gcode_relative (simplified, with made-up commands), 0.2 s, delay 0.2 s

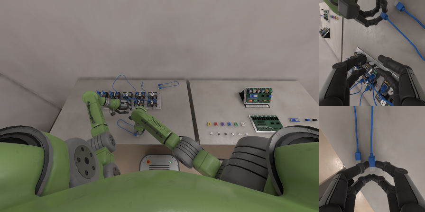R 340 139 49, -5 11 -99, 89 -44 -9, 8, tips 18 -11 145, 18 13 145, -18 3 146, -18 -6 145. L 476 233 132, 12 -66 -74, -23 71 -67, 26, tips 18 22 147, 18 -21 147, -18 -21 147, -18 21 146. Base. Head 0 60. Camera 99 3 838, 49 0 -87, 0 -100 0

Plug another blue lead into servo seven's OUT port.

T1 G91 G1 X23.3 Y-3.0 Z8.1 A11.3 B1.1 C4.5 S0.0
T2 G91 G1 X-0.3 Y-0.2 Z-0.6 A0.0 B0.0 C0.0 S27.1
